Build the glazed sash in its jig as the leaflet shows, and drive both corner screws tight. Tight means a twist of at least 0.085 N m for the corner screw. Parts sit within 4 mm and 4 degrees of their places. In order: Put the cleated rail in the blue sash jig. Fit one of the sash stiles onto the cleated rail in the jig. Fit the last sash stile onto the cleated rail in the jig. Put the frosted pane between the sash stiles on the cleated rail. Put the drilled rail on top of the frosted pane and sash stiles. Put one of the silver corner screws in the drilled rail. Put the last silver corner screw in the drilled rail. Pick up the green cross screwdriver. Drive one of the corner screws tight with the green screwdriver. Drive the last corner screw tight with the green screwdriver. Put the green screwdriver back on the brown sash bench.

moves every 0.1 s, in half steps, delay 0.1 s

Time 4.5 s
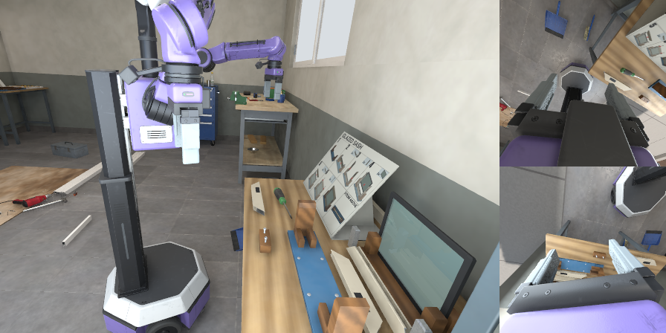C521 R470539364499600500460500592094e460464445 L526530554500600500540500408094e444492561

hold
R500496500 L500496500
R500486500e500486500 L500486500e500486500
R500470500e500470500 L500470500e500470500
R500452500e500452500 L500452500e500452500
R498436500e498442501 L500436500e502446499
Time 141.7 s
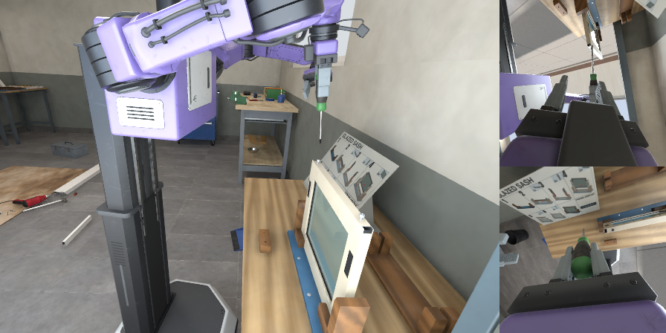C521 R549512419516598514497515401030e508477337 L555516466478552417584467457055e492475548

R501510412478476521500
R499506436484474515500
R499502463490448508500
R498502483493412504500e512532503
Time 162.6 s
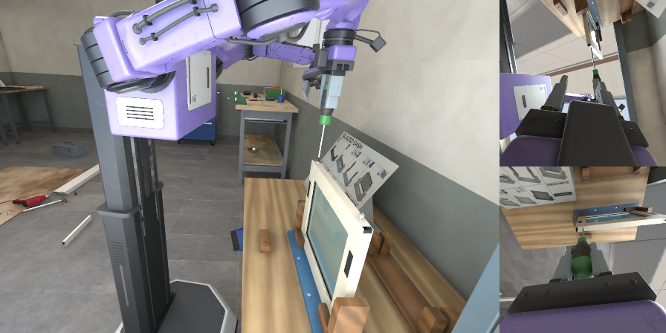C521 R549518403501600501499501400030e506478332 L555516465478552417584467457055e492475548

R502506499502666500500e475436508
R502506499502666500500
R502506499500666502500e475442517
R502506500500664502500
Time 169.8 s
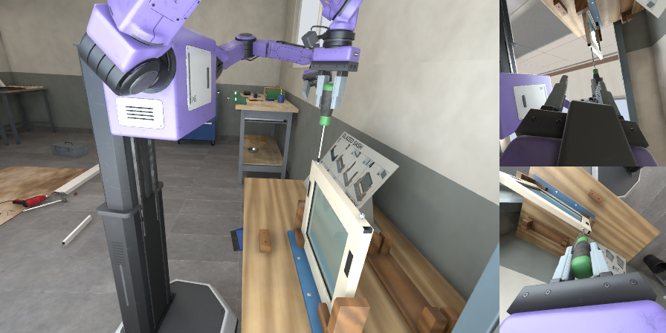C521 R548518404500600498440501580030e495451341 L555516466478552417584467457055e492475548

R502506499500666500500
R502506499500666500500e466454554
R502506499500656500500
R502504499
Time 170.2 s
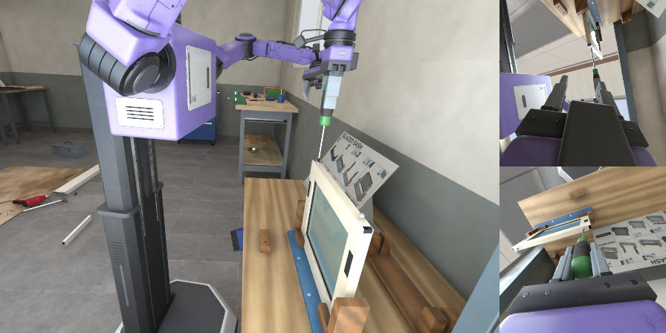C521 R549518404498600500519501598030e489444349 L555516465478552417584467457055e492475548

R502500499500550500500
R500492498500498500500
R500482498500462500500
R500480498500422500500e512518466
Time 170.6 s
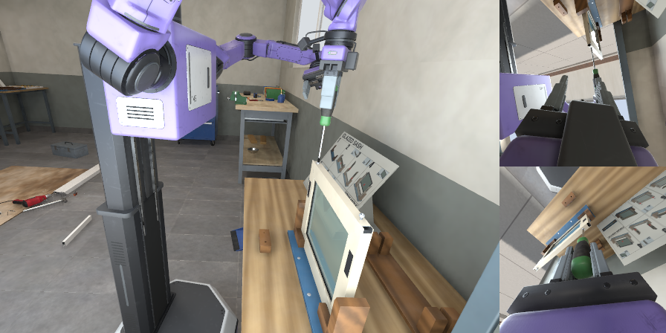C521 R549518404498600500547501588030e487440353 L555516466478552417584467457055e492475548

R500484500500386500500e523532454
R500492502500358500500e534544446
R500498500500344500500e536550445
R502500500500340500500
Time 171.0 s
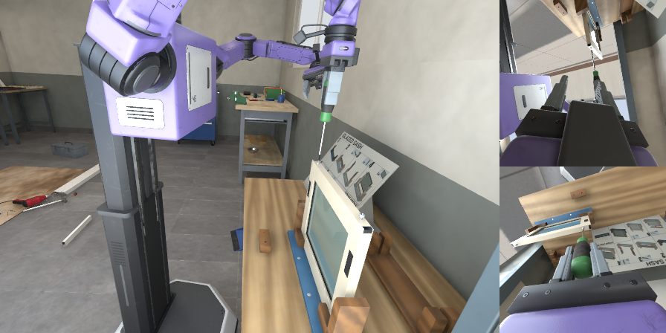C521 R548516404499600499493501600030e489444348 L555516466478552417584467457055e492475548

R502500499500338500500e537558451
R500500500500336500500
R500500500500336500500
R500500500500336500500e534564463
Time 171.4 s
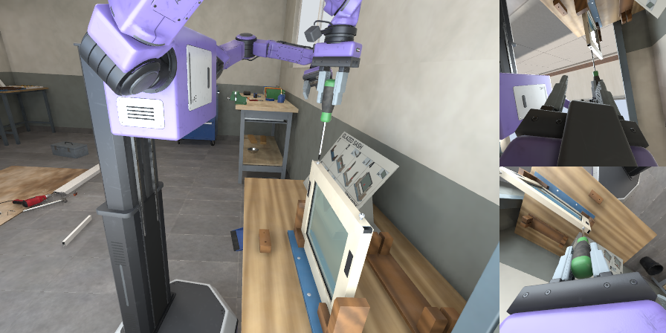C521 R548516404500600498422501562030e495452341 L555516465478552417584467457055e492475548

R500502500500336500500
R500502500500336500500
R499500498500336500500e527566474
R499500498500338500500
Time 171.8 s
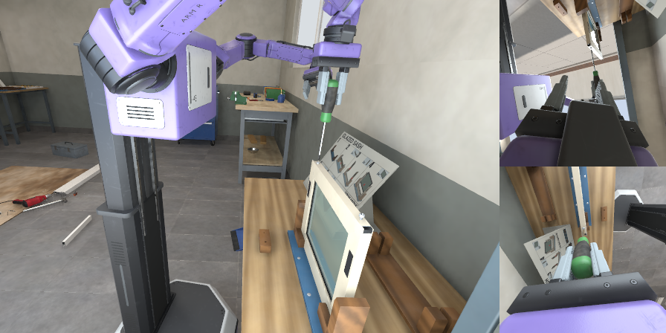C521 R548516404501600499401501483030e500461336 L555516465478552417584467457055e492475548

R498498500500338500500e527570482
R499498498500338500500
R500498500500336500500
R500500498500336500500e524568495
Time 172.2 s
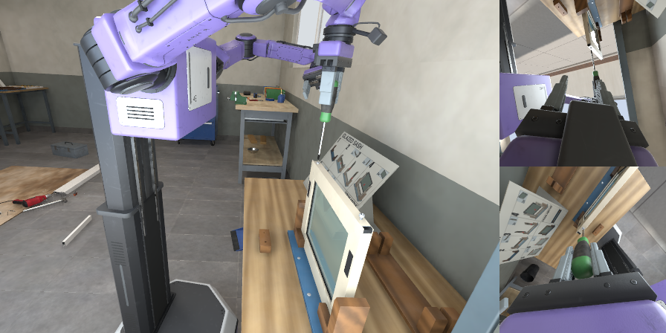C521 R548516403501600500446500416030e504470333 L555516465478552417584467457055e492475548

R500500500500336500500
R500500500500336500500
R500500498500336500500e521568507
R500500498500336500500
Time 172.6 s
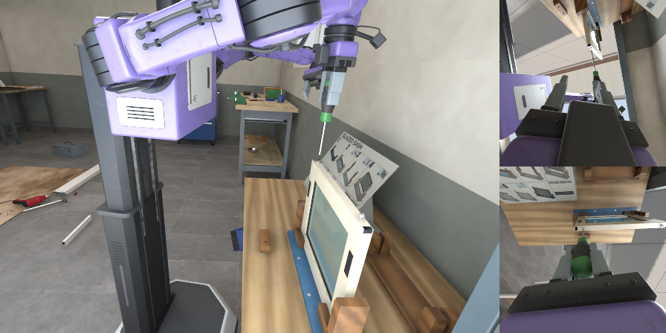C521 R549516403501600501526500404030e507480333 L555516465478552417584467457055e492475548

R500502498500344500500
R500502498500382500500
hold
hold
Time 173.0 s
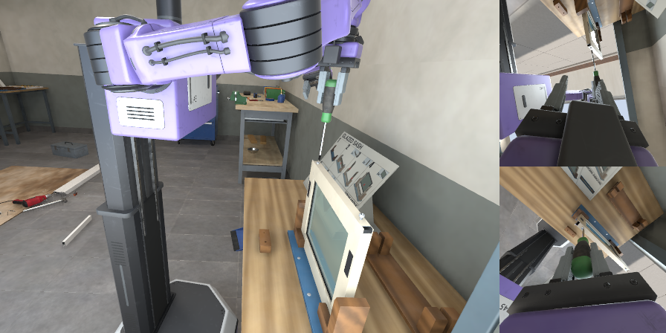C521 R549516403500600501585500447030e509489334 L555516465478552417584467457055e492475548

hold
hold
hold
R499504504500484500500
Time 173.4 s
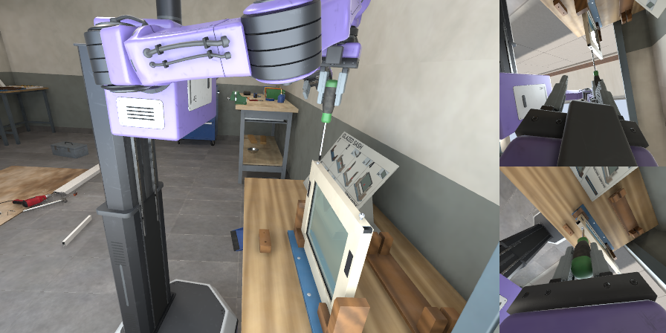C521 R549516403500600501589500454030e510490334 L555516465478552417584467457055e492475548

R499510506500472500500e503504505
R499516506500472500500e501504502
R500518502500488500500e499500498
R500516500500536500500e494488490
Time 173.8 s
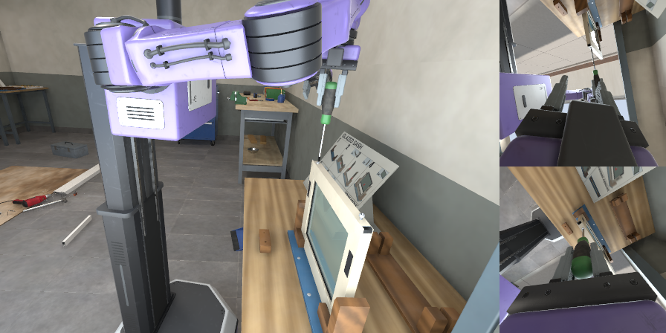C521 R549517404500600501594500465030e510491335 L555516465478552417584467457055e492475548

R500510498500584500500e491472487
R500508498500624500500e487456487
R503506497500646500500e484448488
R503506497500654500500 L502502500
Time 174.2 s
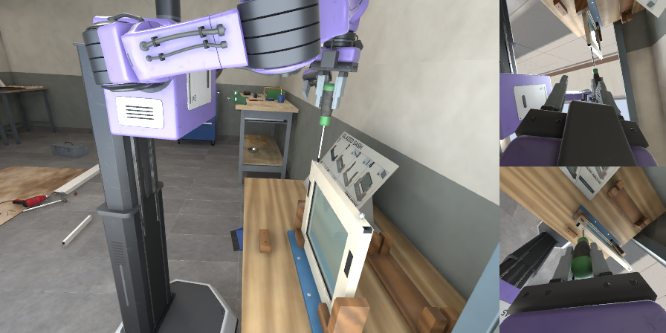C521 R549518404501600502574500433030e509487333 L554515465478552417584466457055e492475548

R503506497500658502500
R503506497500658502500e479440495
R503506497500660502500
R502506499500660500500
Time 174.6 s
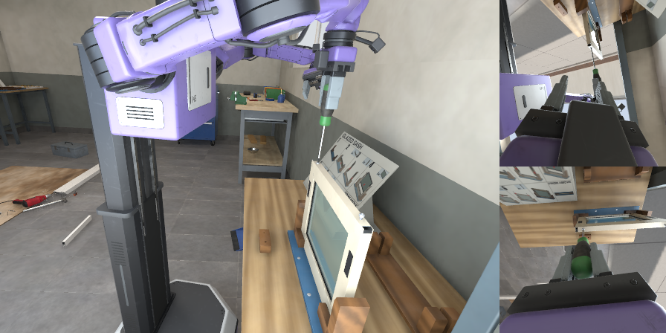C521 R549518403502600501504501400030e506478332 L555516466478552417584467457055e492475548

R500506498500660500500e477438509
R500506500498660500500
R500506500500660502500e479442518
R502506500500660502500
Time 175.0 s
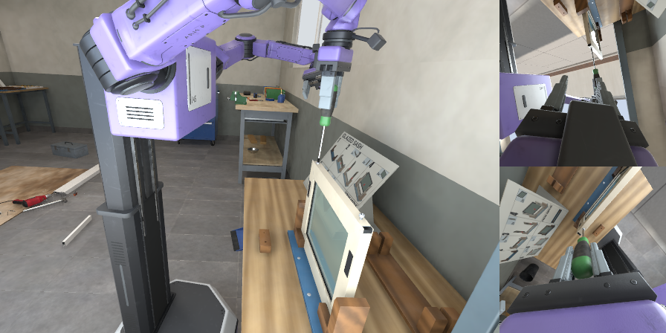C521 R548518403502600500431501428030e503469333 L554516466478552417584467457055e492476548

R502506500500652502500e478446521
R502506500500616500500
hold
hold
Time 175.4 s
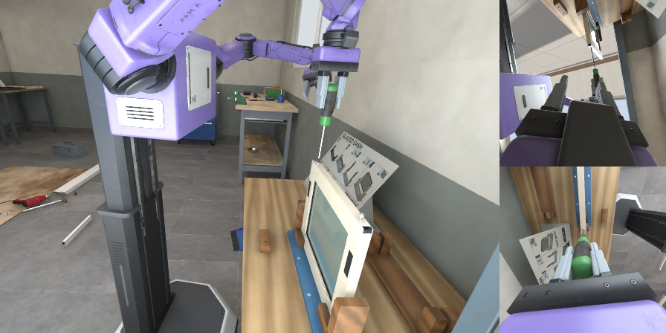C521 R548518404501600499400501490030e499461336 L555516466478552417584467457055e492475548

hold
hold
hold
R500506498500550500500
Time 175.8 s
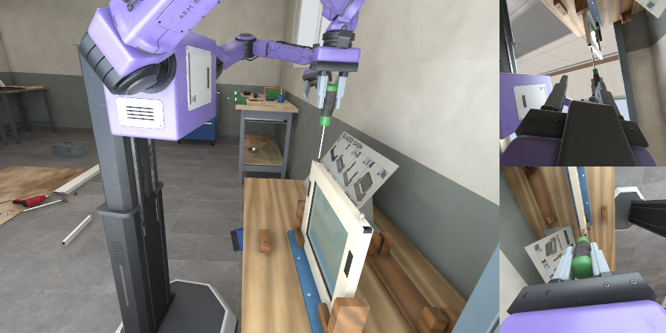C521 R548518404501600498400501499030e499459337 L555516466478552417584467457055e492475548

R500506498500588500500e486470517
R500506498500592500500
hold
hold
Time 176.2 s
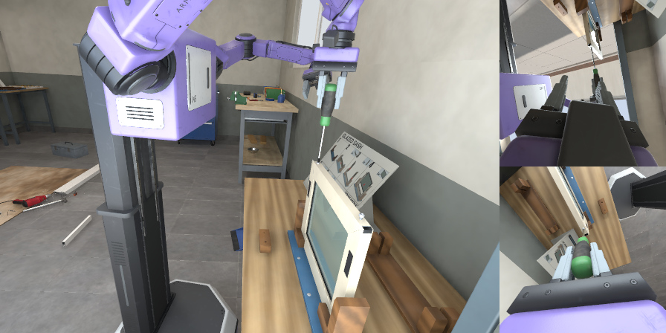C521 R548518404501600498405501532030e497456338 L554516466478552417584467457055e492475548

hold
hold
hold
R500504500500488500500
